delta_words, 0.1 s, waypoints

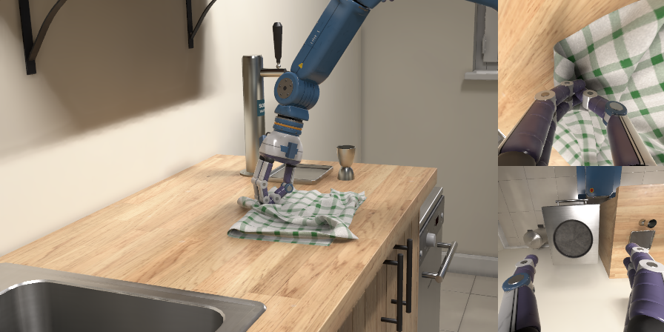R 375 6 1960, 0 100 0, -41 0 -91, 126, tips 0 -75 146, 12 74 147, -12 74 147. L 26 409 1373, -27 95 -14, 84 31 44, 0, tips 0 0 145, 12 -2 147, -12 -3 147. Camera 1340, -1 23 97, 100 4 0

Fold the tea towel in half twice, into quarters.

R left 1 away 1 tipaway 0 L left 1 up 6t500489494i500510495m500510495
